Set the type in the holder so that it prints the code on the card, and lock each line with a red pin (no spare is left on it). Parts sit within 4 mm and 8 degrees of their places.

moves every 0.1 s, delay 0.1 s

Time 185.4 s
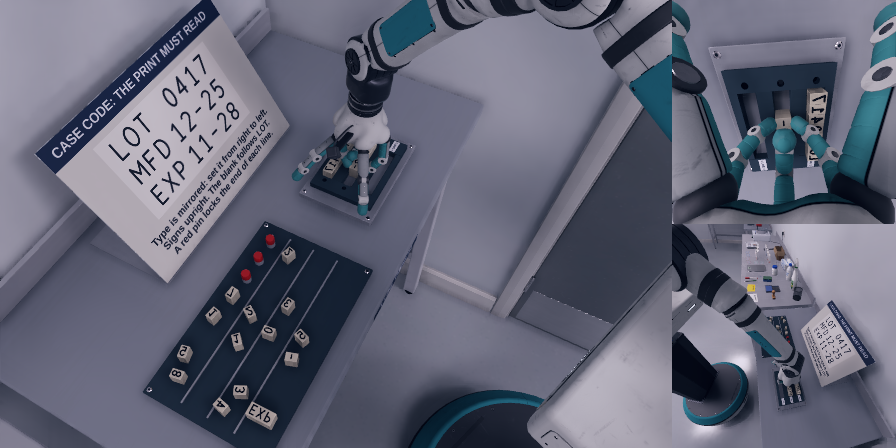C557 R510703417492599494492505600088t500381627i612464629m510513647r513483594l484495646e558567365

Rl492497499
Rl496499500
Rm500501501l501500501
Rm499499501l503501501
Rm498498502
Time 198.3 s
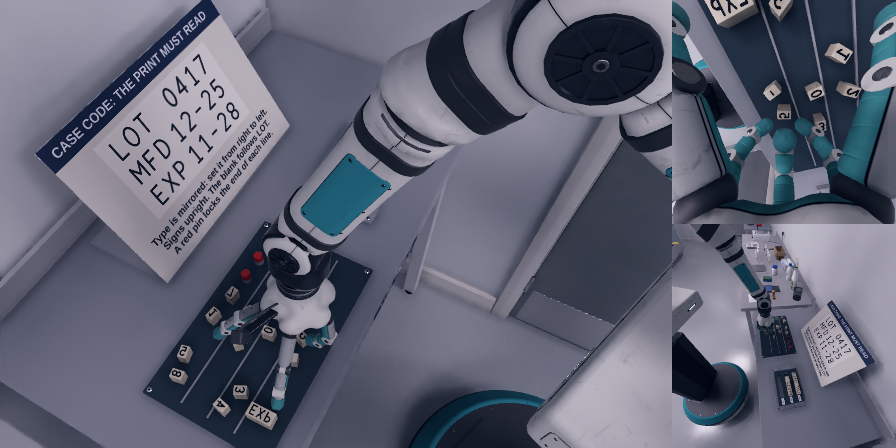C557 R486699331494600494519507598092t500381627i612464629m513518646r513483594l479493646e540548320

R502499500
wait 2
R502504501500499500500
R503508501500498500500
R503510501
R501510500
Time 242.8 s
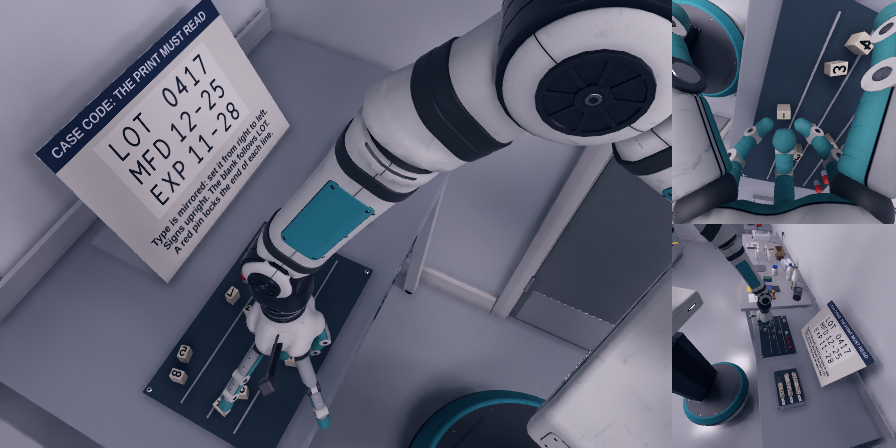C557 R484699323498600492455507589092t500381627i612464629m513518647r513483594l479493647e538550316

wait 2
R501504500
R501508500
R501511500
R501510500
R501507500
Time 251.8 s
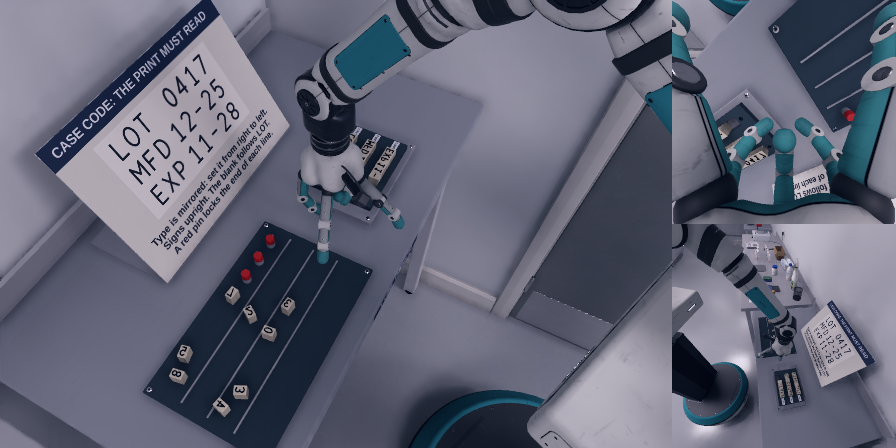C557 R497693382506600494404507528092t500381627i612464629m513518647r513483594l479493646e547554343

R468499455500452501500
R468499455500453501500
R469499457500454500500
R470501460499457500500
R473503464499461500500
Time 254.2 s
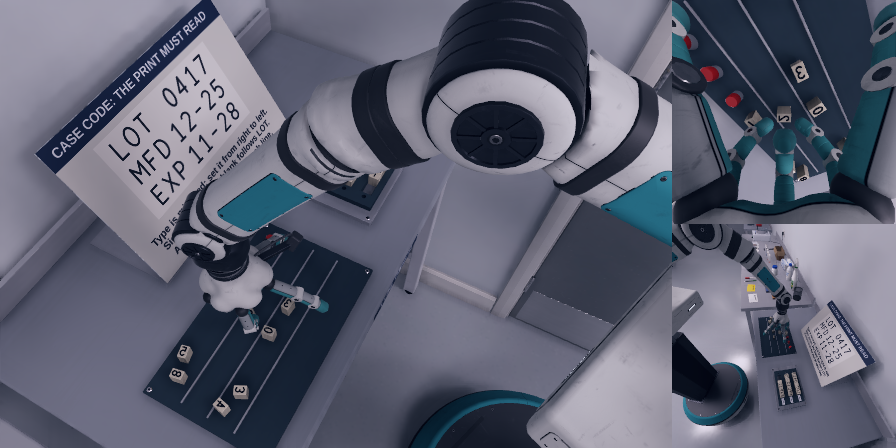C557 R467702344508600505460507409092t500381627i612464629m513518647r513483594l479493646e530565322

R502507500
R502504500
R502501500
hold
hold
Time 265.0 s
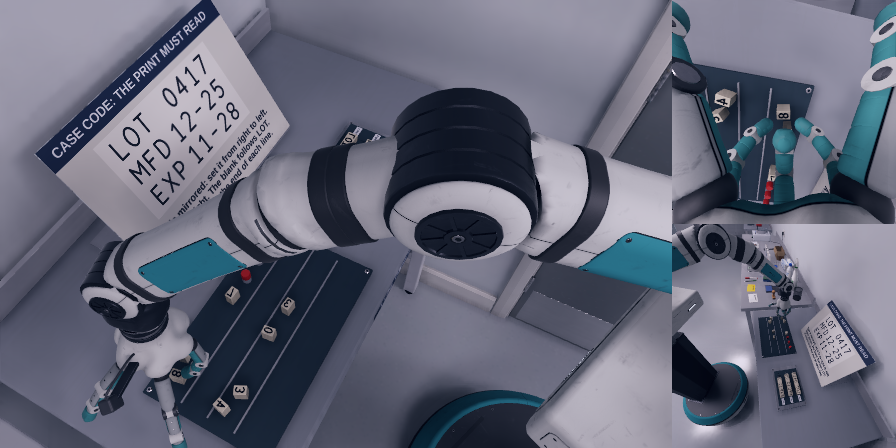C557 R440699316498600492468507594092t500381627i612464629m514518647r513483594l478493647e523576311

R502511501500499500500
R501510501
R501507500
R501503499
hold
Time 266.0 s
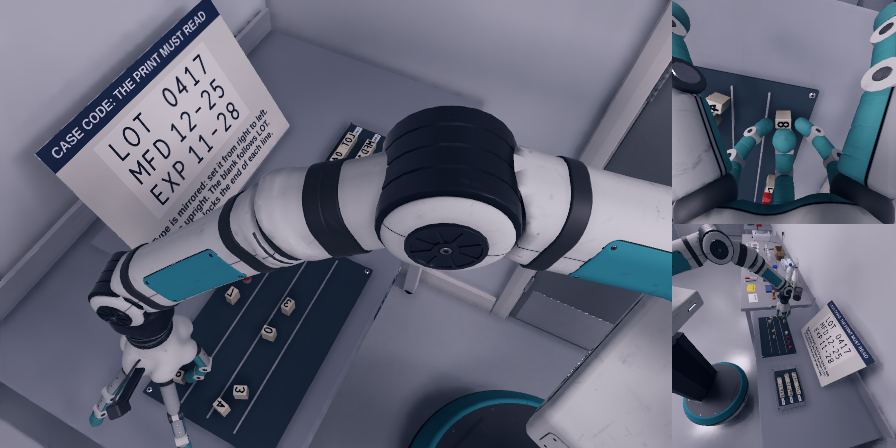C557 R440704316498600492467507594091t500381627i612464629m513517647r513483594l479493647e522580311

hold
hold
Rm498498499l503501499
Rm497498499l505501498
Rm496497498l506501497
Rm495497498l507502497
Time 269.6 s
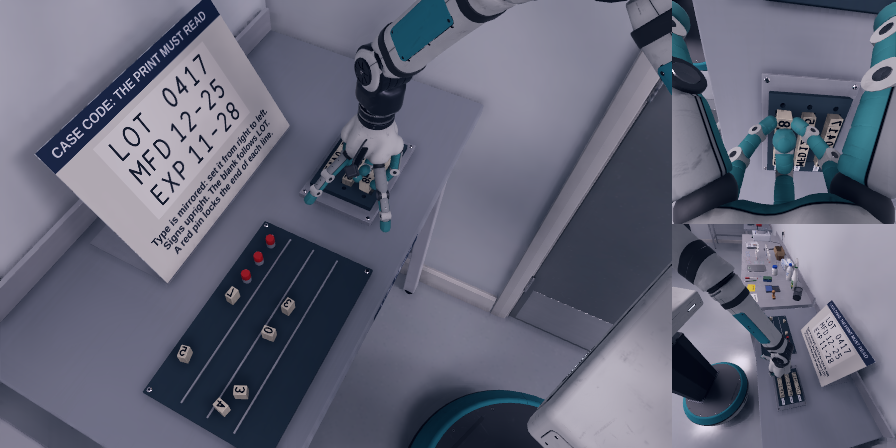C557 R515698404494600492477506597089t500381627i612464629m509515647r513483594l485494647e560556359

R501502500
R501501500
hold
hold
hold
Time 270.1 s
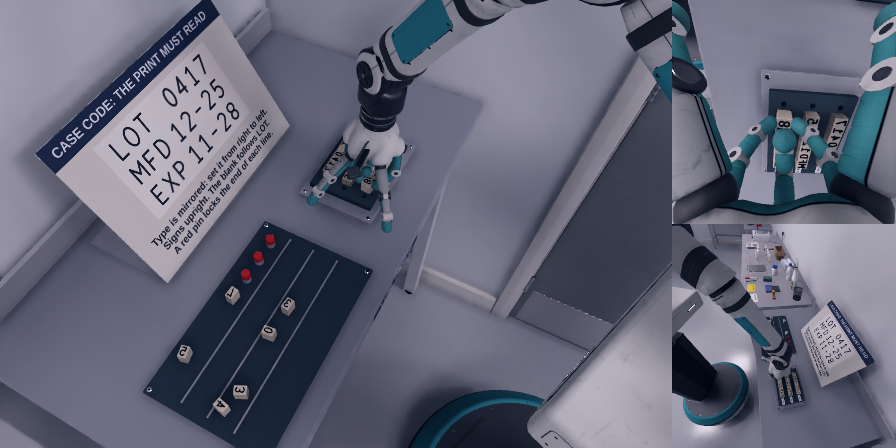C557 R515699405494600493477506597089t500381627i612464629m509515647r513483594l485494647e560557359

R502500501500496500500
R503501502500493500500
R503502502500495501500
R502503501500498501500
R502504500
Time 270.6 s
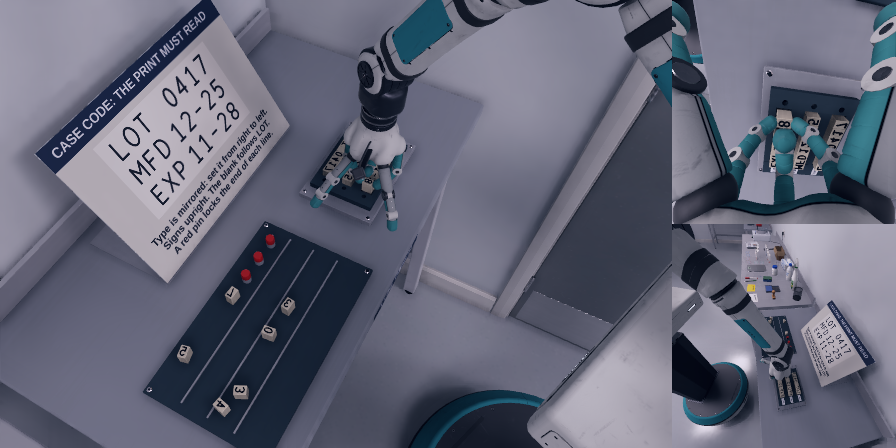C557 R516700406494600492470506595089t500381627i612464629m509515647r513483594l485494647e560558360

R502504500
R502504500
R502504500
hold
hold
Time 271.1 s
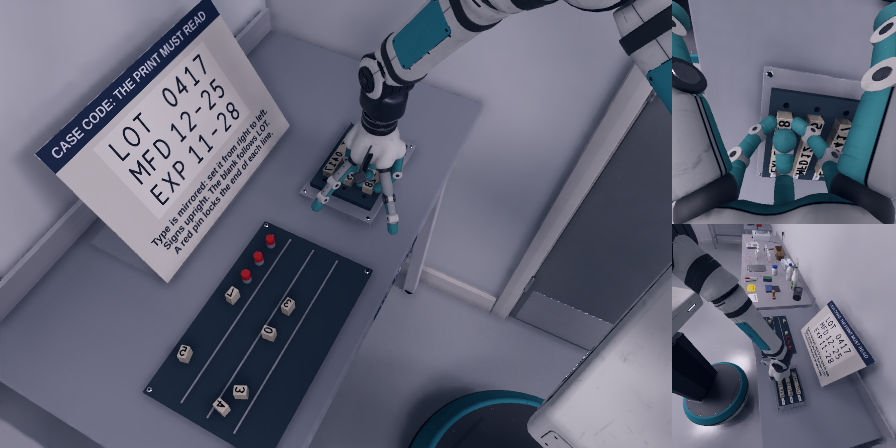C557 R516703406494600492470506595089t500381627i612464629m509515648r513483594l485494647e559560361

hold
Rm504506500l493498500
Rm505507500l492497500
Rl492497500
Rm503503500l495499500
Rm500499500l500501500
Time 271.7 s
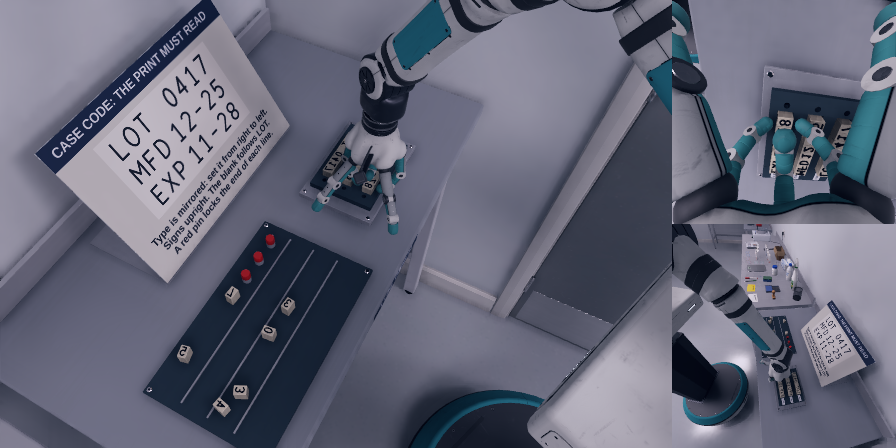C557 R517703406494600492470506595093t500381627i612464629m513520647r513483594l478491647e560560361

Rm500497500
Rm499496500l502501500
Rm499498500
hold
Rm500501500l500501500
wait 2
R501494500
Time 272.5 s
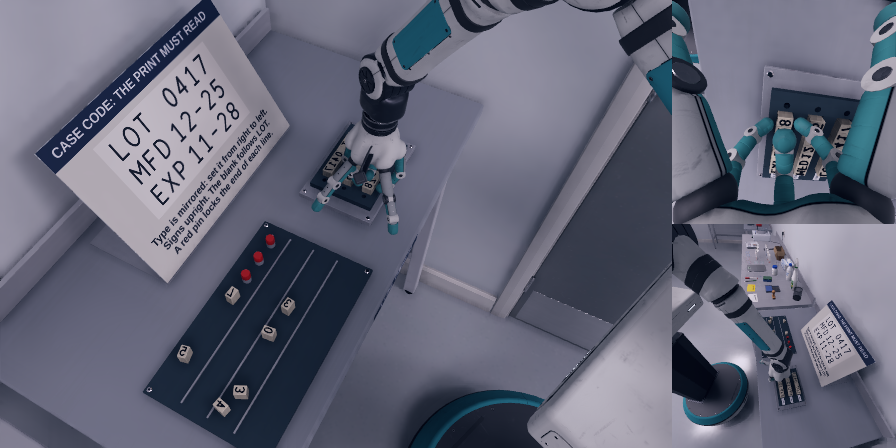C557 R516702406494600492470506595092t500381627i612464629m513518647r513483594l479493647e559560361

R501488499
R499483498
R495480497
R487482492500501499500
R478485485500503499500
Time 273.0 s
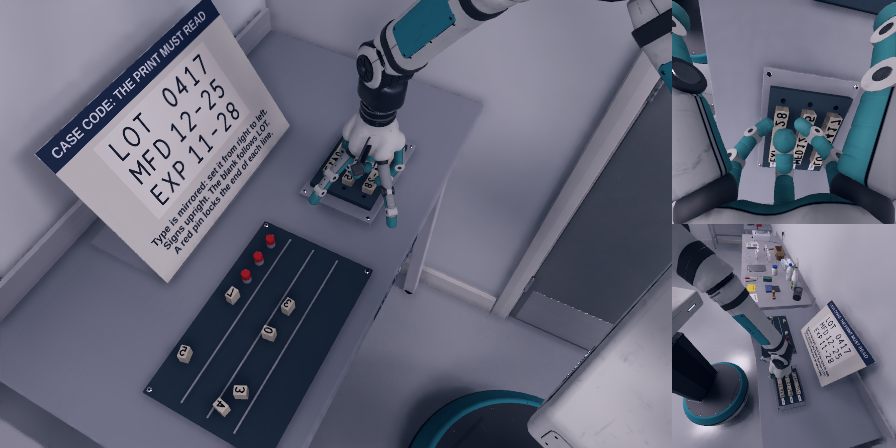C557 R514694404494600492471506595092t500381627i612464629m513518647r513483594l479493647e560555357

R466491477500504499500
R457494472499504499500
R452497469499505500500
R452499468500505500500
R456501469500505499500
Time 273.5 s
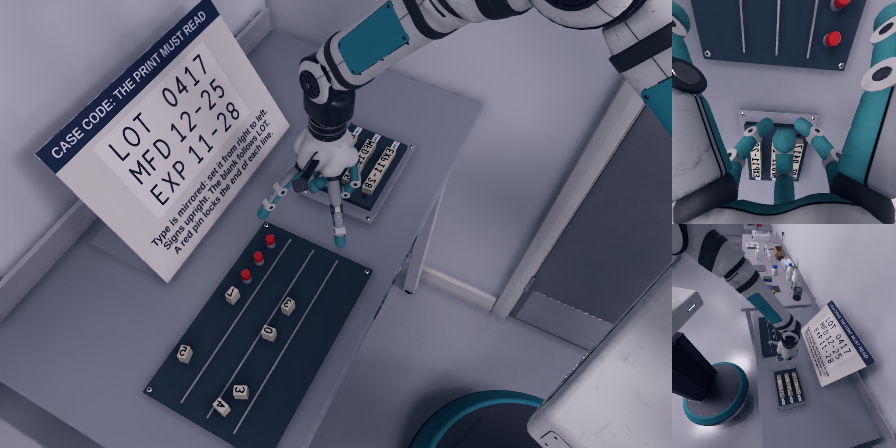C557 R488692388496600493480506598092t500381627i612464629m513518647r513483594l479493647e549557348

R459502473500504500500
R466506478499503500500
R474509482499503500500
R482510487
R489508492500501501500
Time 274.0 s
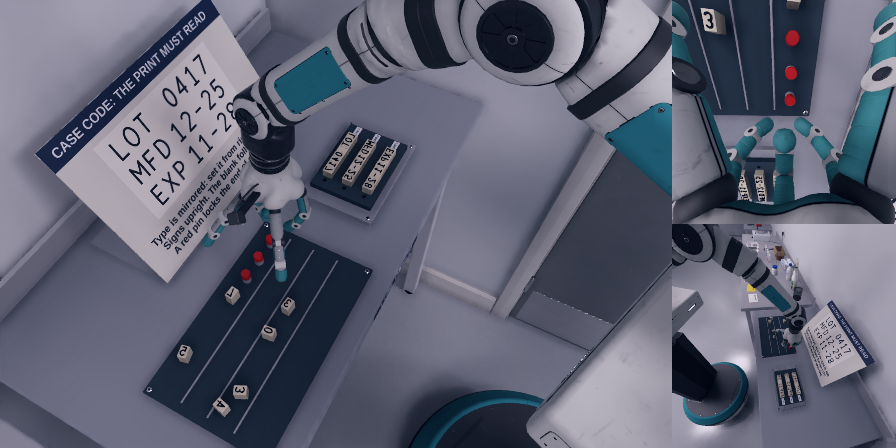C557 R473696378497600492485507599092t500381627i612464629m513518647r513483594l479493647e540565343

R495506496
R498504498
hold
R501500500
hold
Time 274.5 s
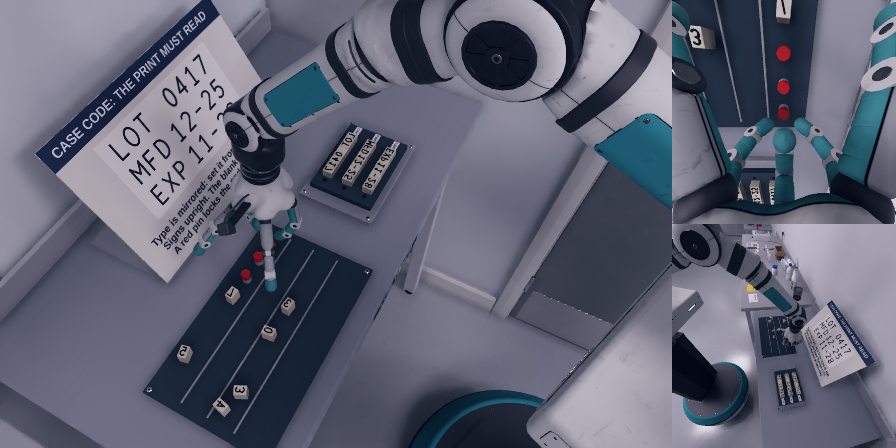C557 R471699377496600492485507599092t500381627i612464629m513518647r513483594l479493647e538567343

hold
R502499500
hold
R502500500
R502505501500501500500
R502510501
R502512501
R502510501
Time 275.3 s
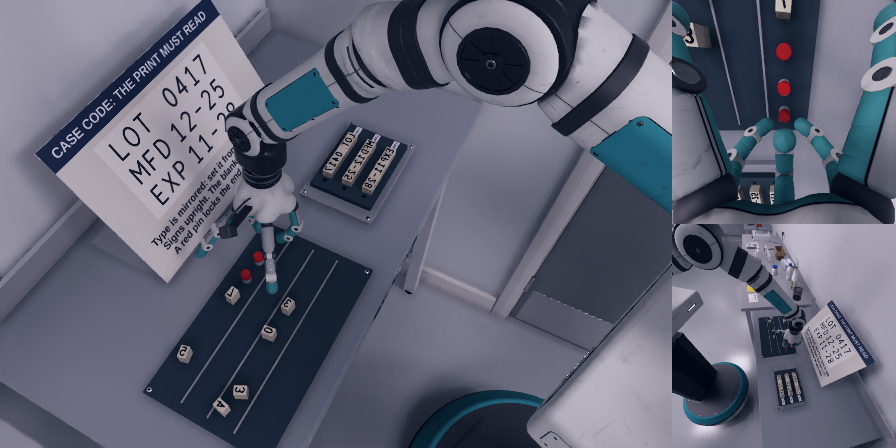C557 R471702378496600492486507599092t500381627i612464629m513518647r513483594l479493647e537570343

R502507500
R501504500
hold
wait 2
Rm495493500l508503500
hold
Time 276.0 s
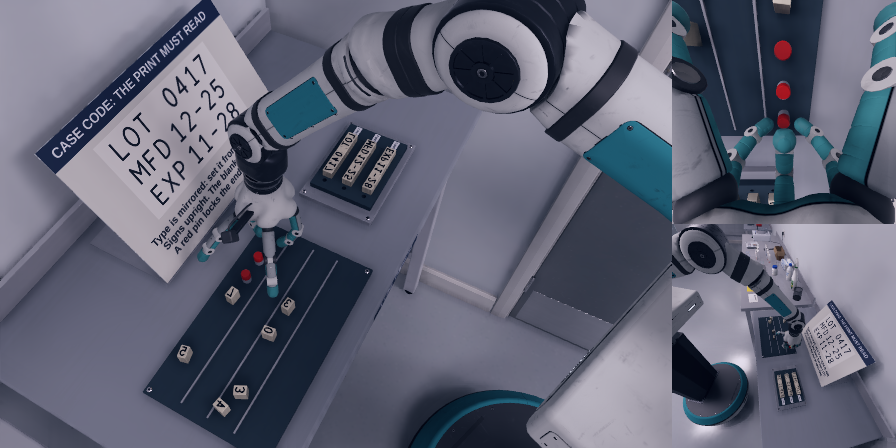C557 R471705378496600492486507599092t500381627i612464629m513518647r513483594l479493647e537572344

Rm495493499l508503500
Rm497496499
Rm496495498l506502498
Rm494493497l509503497
Rm493491496l511503496
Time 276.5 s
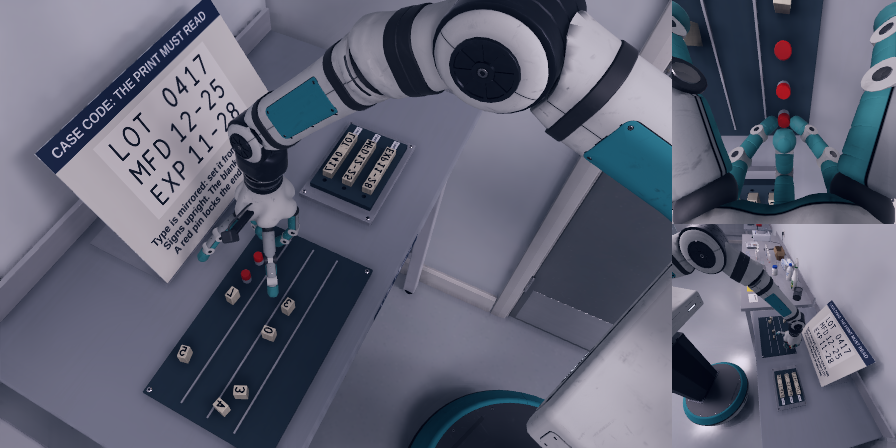C557 R471705378496600492486507599087t500381627i612464629m509512648r513483594l486495648e537572344

Rm491490494l512504494
Rm490489492l514505492
Rl512506492
hold
hold
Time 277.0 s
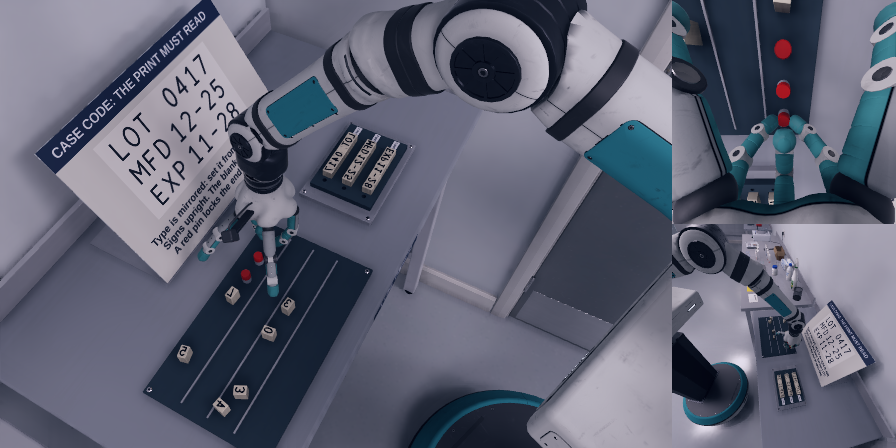C557 R471705378496600492486507599086t500381627i612464629m509510648r513483594l487494648e537572344

R501493499
R502486499
R503479501
R504476504
R508478511
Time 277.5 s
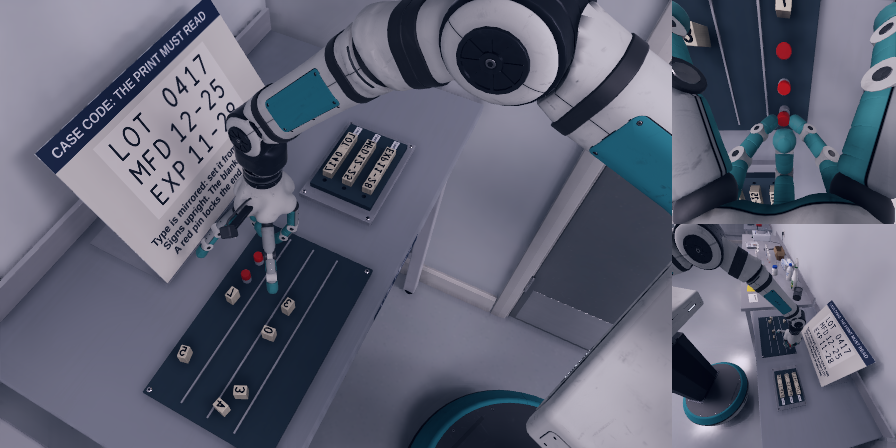C557 R472699378496600492486507599086t500381627i612464629m509510648r513483594l487494648e539566343

R514483518
R520488527
R524493534
R527497537
R527499537
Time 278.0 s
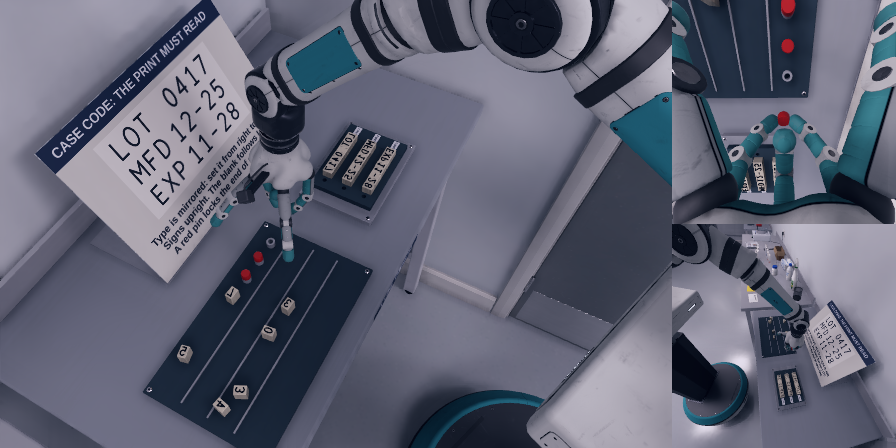C557 R481692391496600492486507599086t500381627i612464629m509510648r513483594l488494648e546563350

R526501535
R523503532
R519507527
R516510521
R512511515
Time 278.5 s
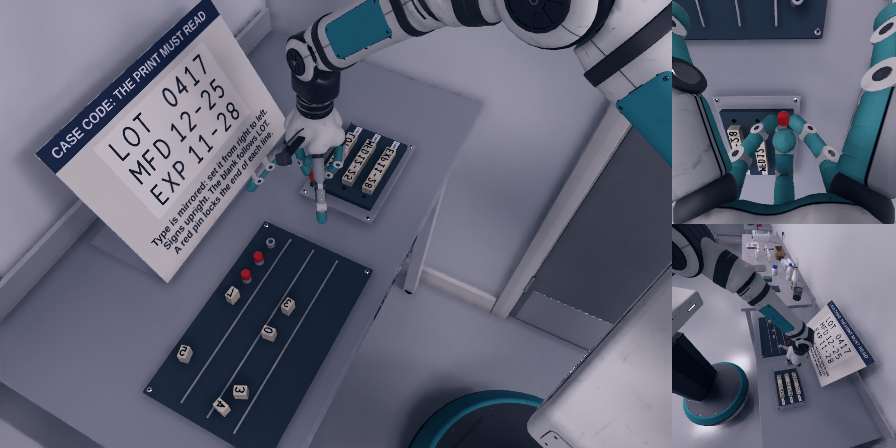C557 R492695408496600492486508599086t500381627i612464629m509510648r513483594l488494648e551567358

R508509510
R505507505
R503505502
hold
R502500500
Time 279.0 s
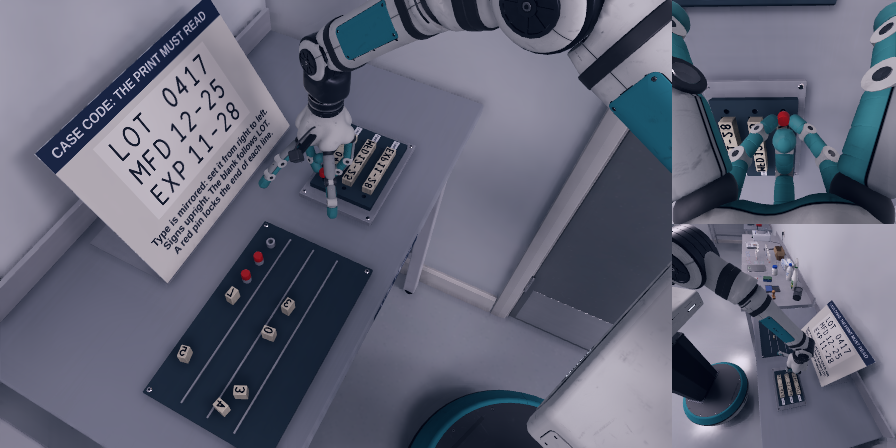C557 R495699412496600492486507599086t500381627i612464629m509510648r513483594l488494648e551570360

hold
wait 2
R502501500
R502502500
R502502500
R501502500
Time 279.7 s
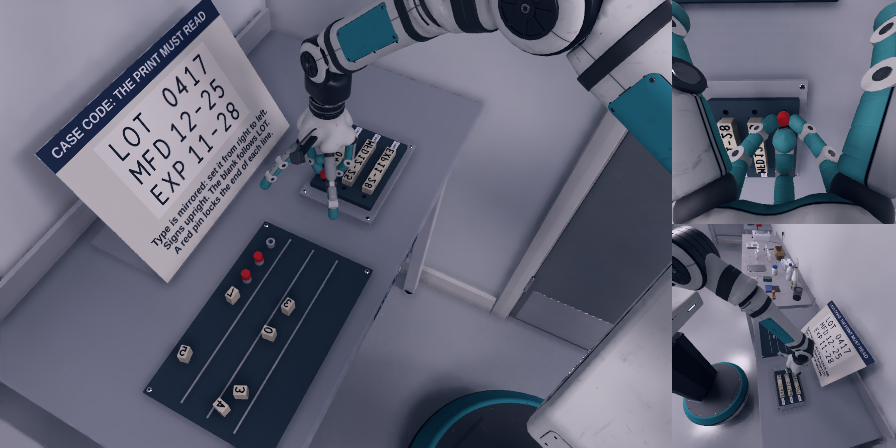C557 R496700412496600492486507599086t500381627i612464629m509510648r513483594l488494648e551571361

R501502500
R501502500
R501502500
R501503500
hold
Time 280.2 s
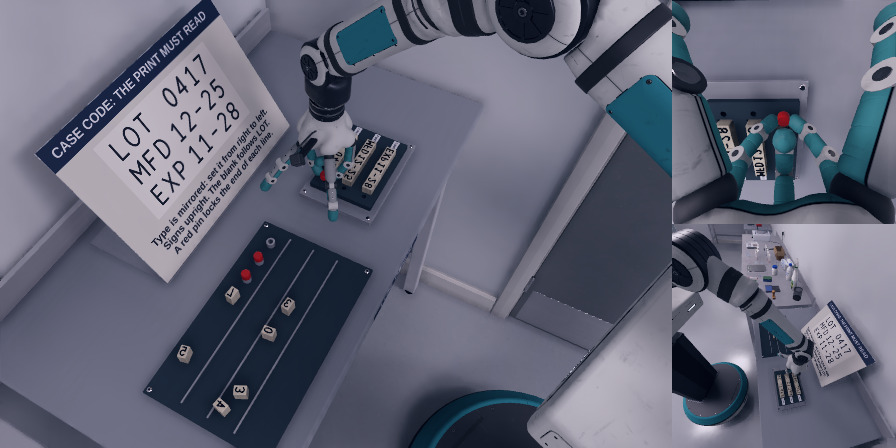C557 R495702412496600492486507599086t500381627i612464629m509509648r513483594l488493647e551572361

hold
hold
Rm505507500l493498500
Rl492497500
Rm505507500l492497500
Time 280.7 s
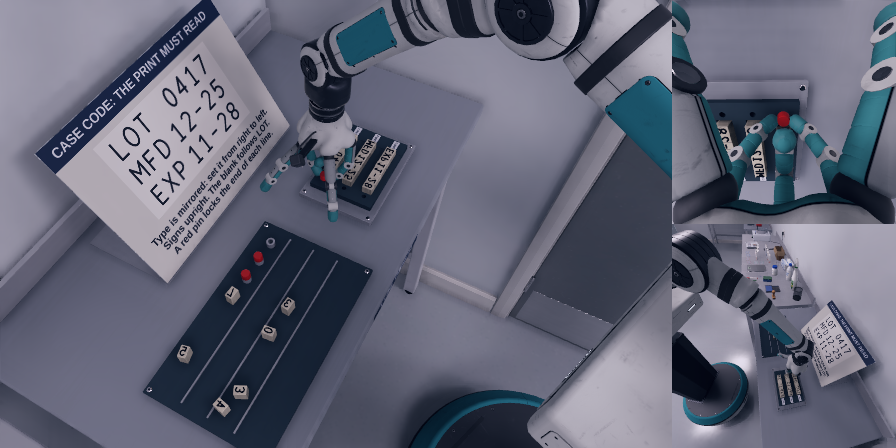C557 R495702412496600492486507599089t500381627i612464629m512514647r513483594l483492647e551573361

Rm504506501l494499501
Rm500502500l499501500
Rm498500500l501503500
Rm498499499
hold
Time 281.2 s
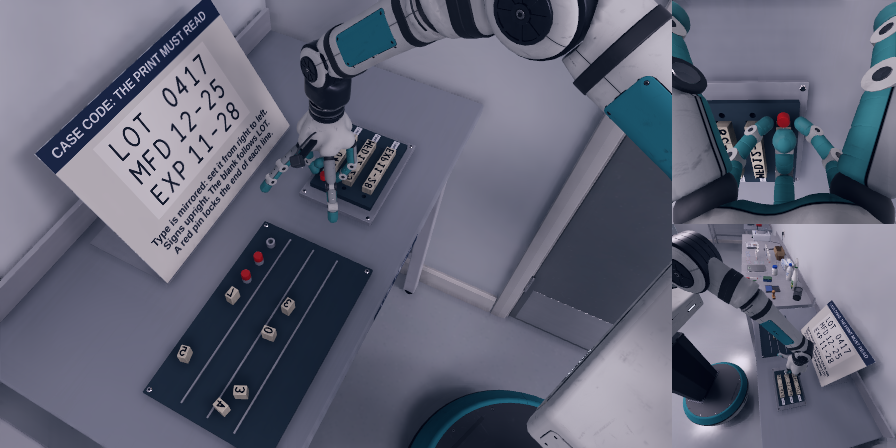C557 R495702412496600492486507599091t500381627i612464629m513516647r513483594l481493647e551572361

hold
R502493499
R502488498
R501487498
R501491499
R502495500
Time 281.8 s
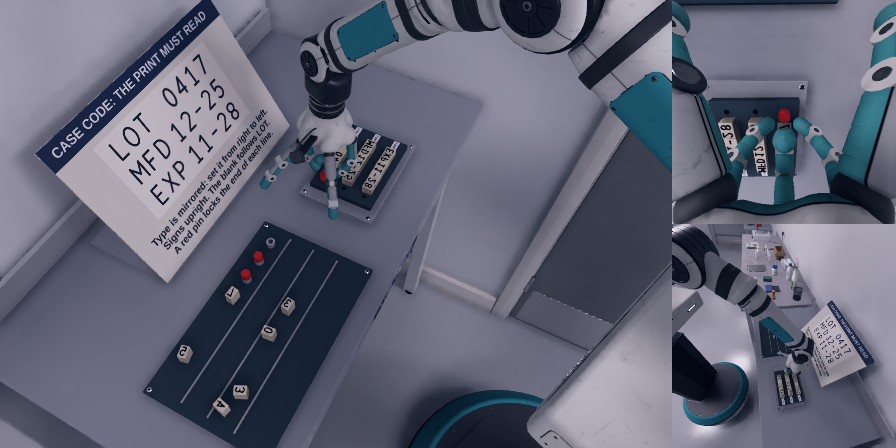C557 R495698412496600492486507599091t500381627i612464629m512516647r513483594l481493647e551569360

hold
hold
hold
Rm494493500l508503500
hold
Rl508503499
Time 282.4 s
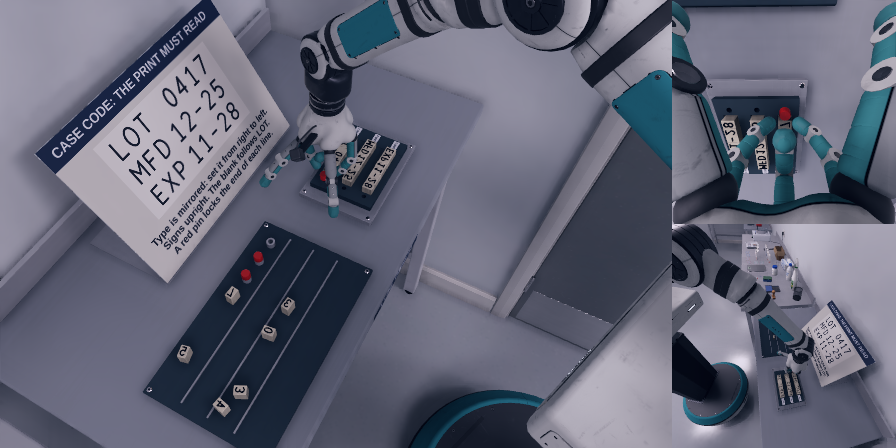C557 R496698412496600492486507599087t500381627i612464629m509512647r513483594l486495648e552569360

Rm496494499l507502499
hold
hold
Rm499499500
hold
hold
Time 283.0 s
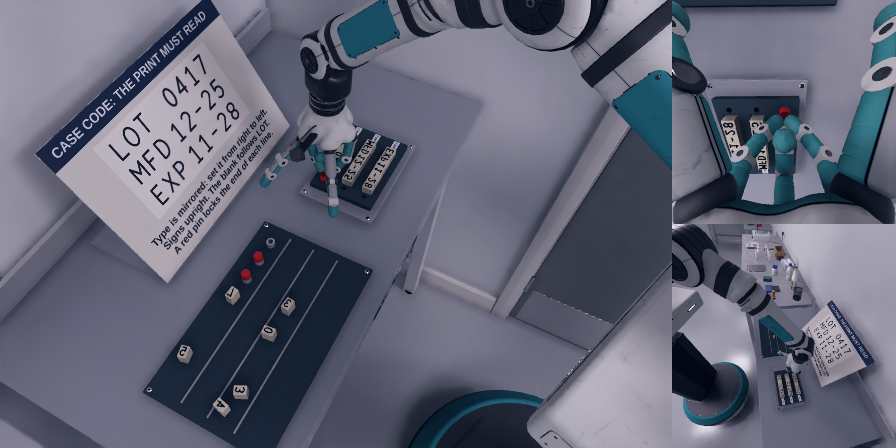C557 R496698412496600492486507599083t500381627i612464629m505507647r513483594l492497647e552569360

R501501500
R501503500
R501505500
R502505499
R502506499l500501500
R502508498m499500500l501501499
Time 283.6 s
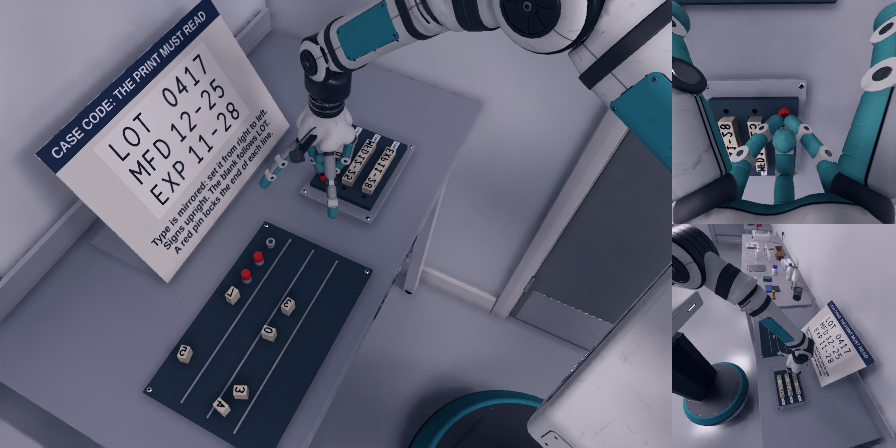C557 R495699412496600493486507599082t500381627i612464629m505506646r513483594l492497647e551570360

R502509498m500501501l502502498
R502510498
Rm501503503l504504497
Rm503505504l506506496
hold
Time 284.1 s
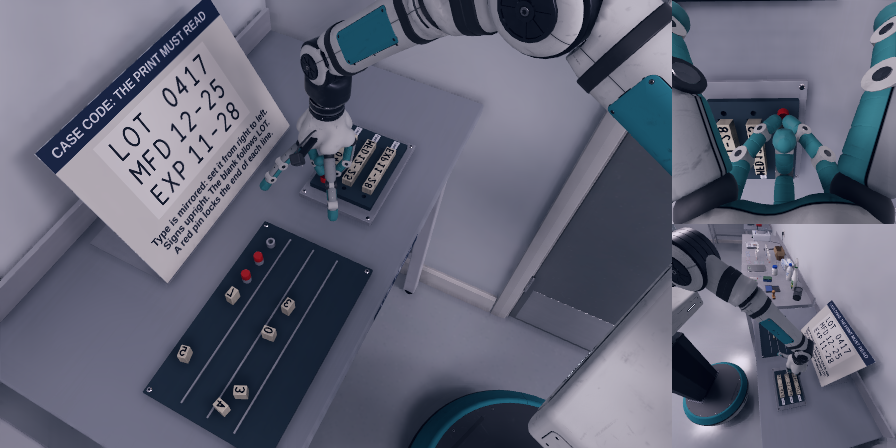C557 R495701412496600493486507599081t500381627i612464629m503504646r513483594l490496647e551571361

hold
R502503498
R502501498
R502498498m502502501l503501499
R502497499500499500500m503503501l504499499
R502497499m503503500l502498500
R502497499m500501500l500499500
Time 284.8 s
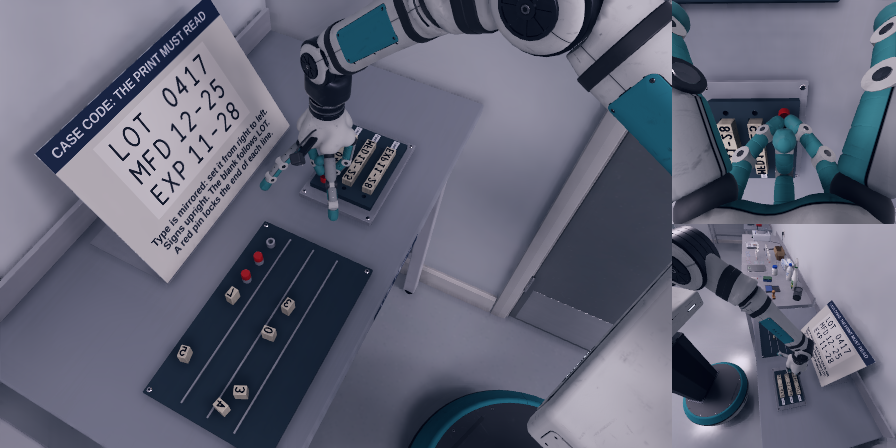C557 R496700412496600493485507599084t500381627i612464629m506508647r513483594l494497646e551570360

Rm499499500
hold
Rm505507501l492498501
Rm505507501l492498501
Rm505507501l492498501
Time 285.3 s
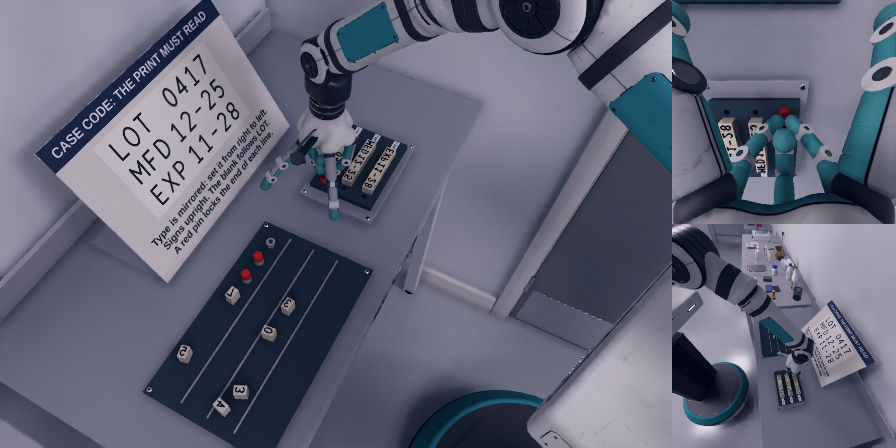C557 R496700412496600492485507599085t500381627i612464629m507510647r513483594l490497646e551570360

Rm504506499l492498500
Rm502503499
hold
Rl498499500
hold
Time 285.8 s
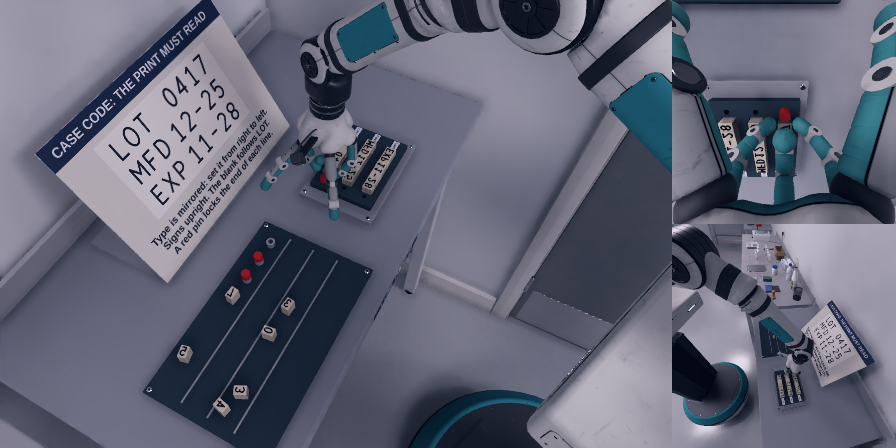C557 R496700412496600492485507599090t500381627i612464629m512516647r513483594l481494646e551570360

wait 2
R501502499
R500504498
R500506498
R501505499
R501504500
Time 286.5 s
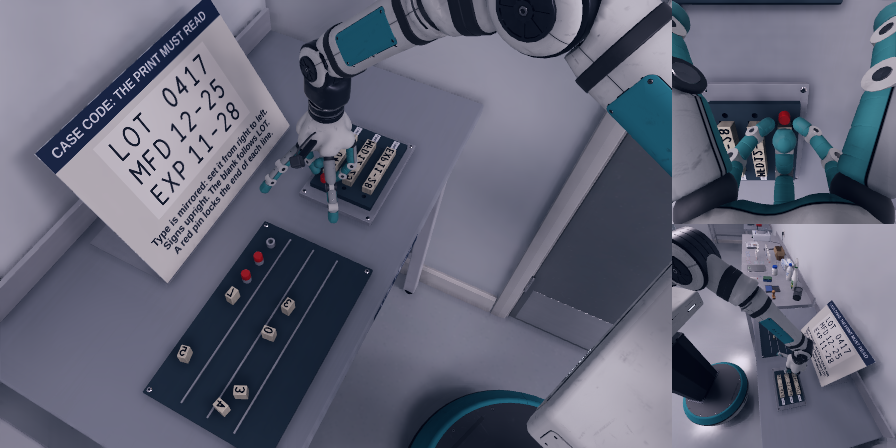C557 R495702411496600492485507599090t500381627i612464629m512516647r513483594l481494646e550572360

R501502500
hold
hold
hold
Rm495494500l508503500
hold
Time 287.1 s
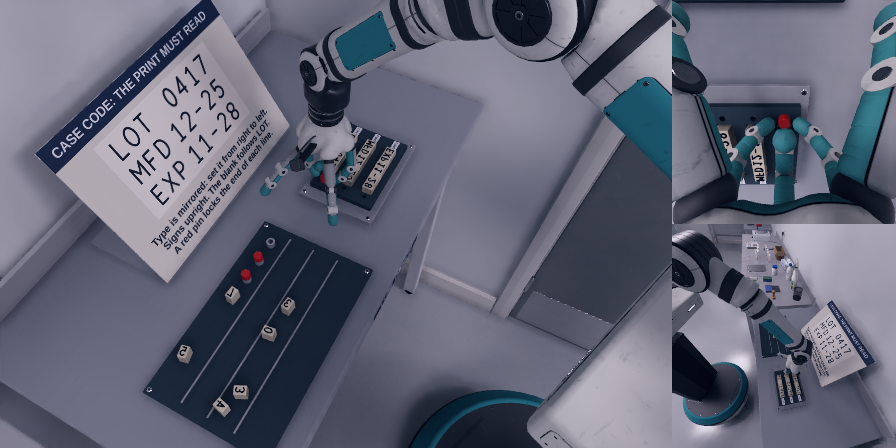C557 R495703411496600492485507599090t500381627i612464629m511515647r513483594l482494647e550572361

hold
Rm496495498
Rm495493497l506502498
Rm493490495l509503497
Rm491489493l511504495
Rm490488491l512505493
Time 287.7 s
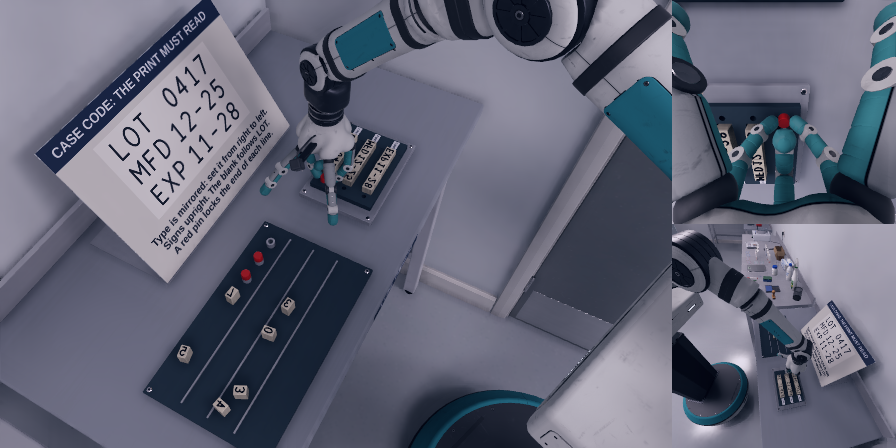C557 R495703411496600493485507599087t500381627i612464629m509511648r513483594l486495648e550572361

Rm489488490l513506492
Rm488488490l512507492
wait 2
R501498499
R501497499
R502496499
R502495499
hold
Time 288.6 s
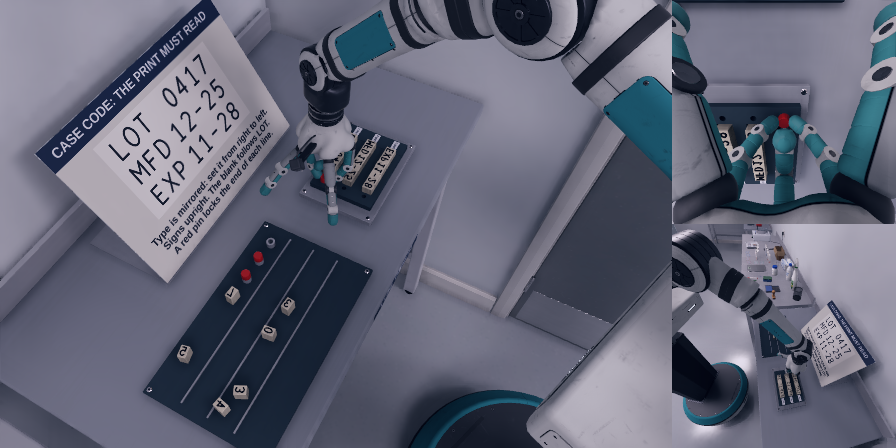C557 R495703411496600492485507599086t500381627i612464629m509511648r513483594l487495648e550572360

R501496500
hold
hold
Rm504506500l493498500
Rm505507500l492497500
Rm505507500l492497500
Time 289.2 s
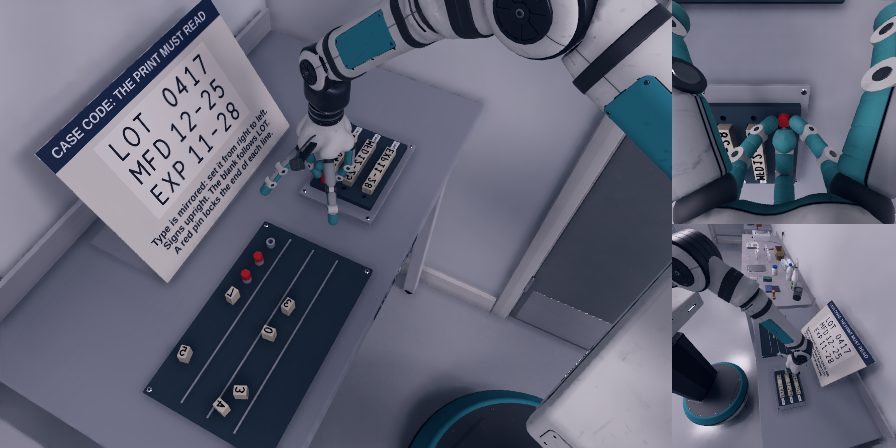C557 R495702411496600493485507599090t500381627i612464629m512515647r513483594l482494648e550572360

Rl495498500
Rm500501500l500500499
Rm499499499l502501499
hold
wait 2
R502494500
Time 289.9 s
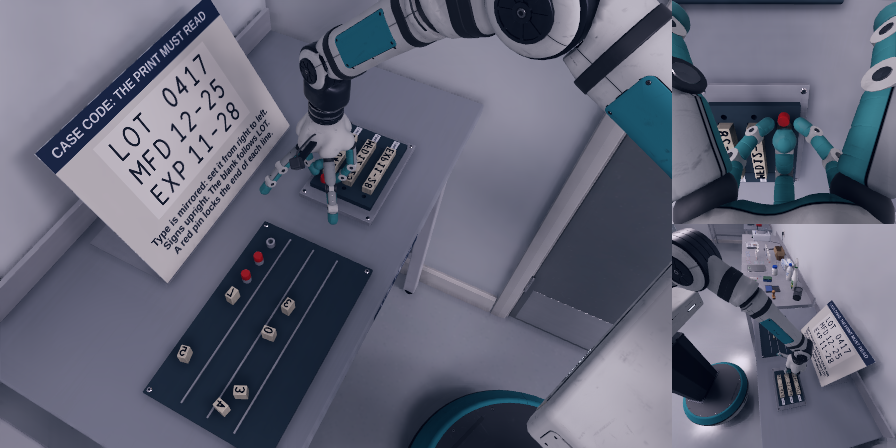C557 R495702411496600492485507599091t500381627i612464629m513517647r513483594l481493647e550572360

R501489500
R500484498
R498482495
R492483487
R486486477
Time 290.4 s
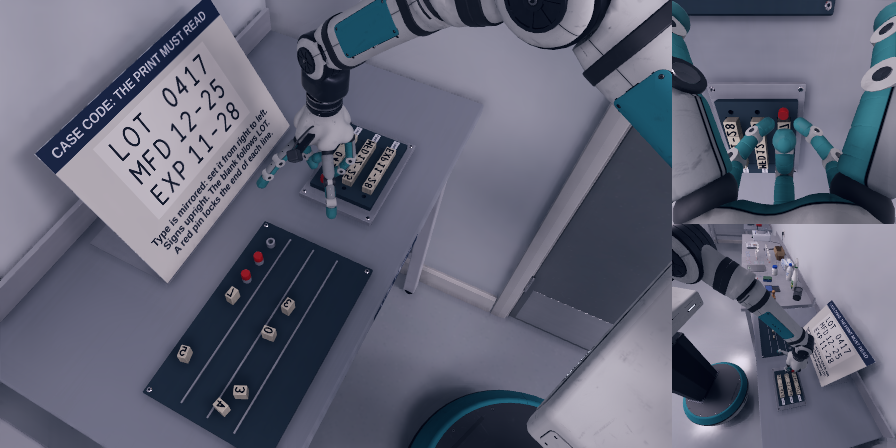C557 R493694407496600492485507599091t500381627i612464629m513517647r513483594l481493647e551566358

R479491466
R474494458
R471497453
R470498452
R472500455
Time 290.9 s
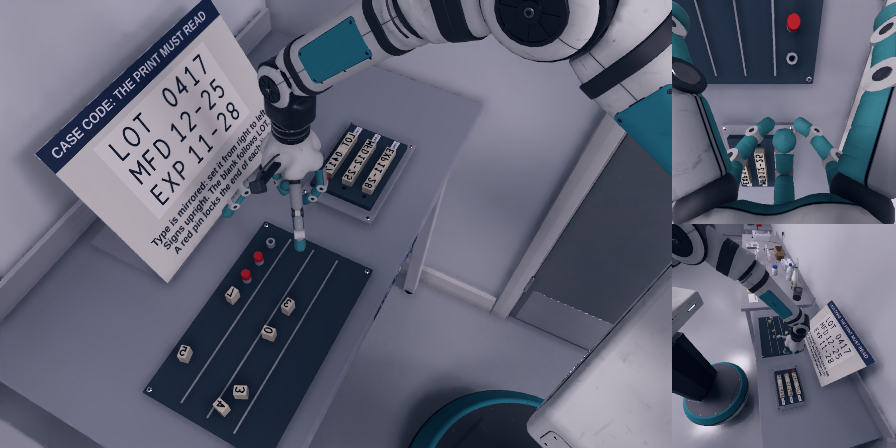C557 R479692387496600493485507599091t500381627i612464629m513517647r513483594l481493647e544562346

R475502460
R480506467
R484509474
R489510481
R493508487
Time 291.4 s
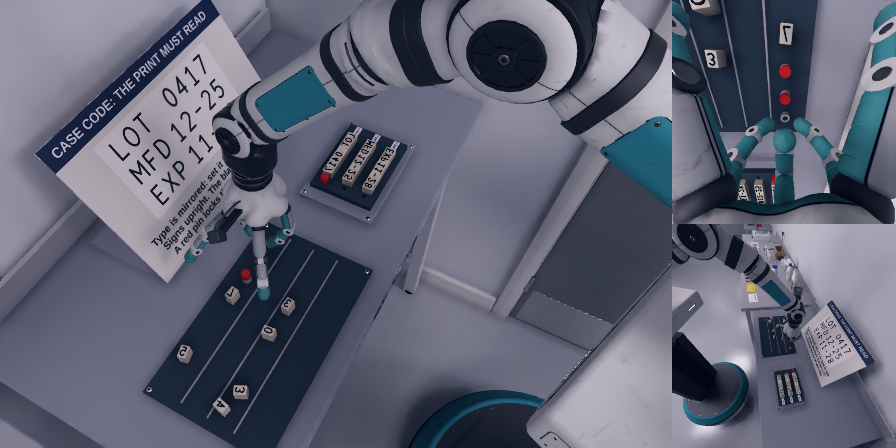C557 R468696370496600493485507599091t500381627i612464629m513517647r513483594l481493647e537565339

R497506493
R499504498
hold
hold
R502499500
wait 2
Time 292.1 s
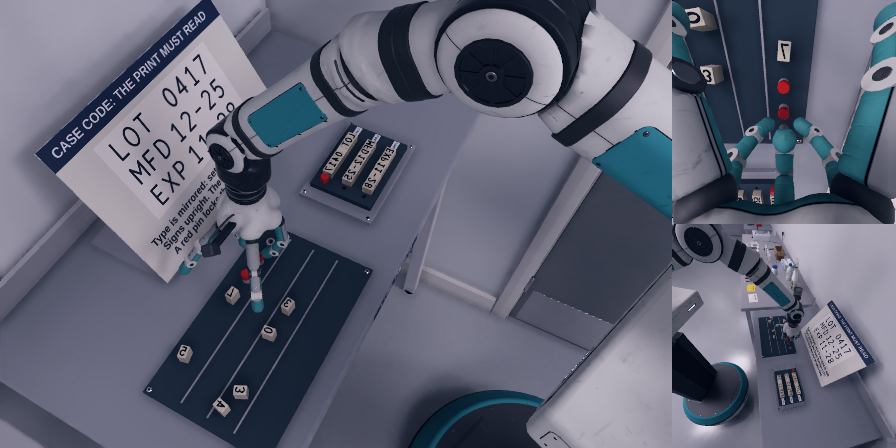C557 R466699368496600492485507599091t500381627i612464629m513517647r513483594l481493647e536567338

hold
R502505501500501500500
R502510501
R503512501
R502510500
R502507500
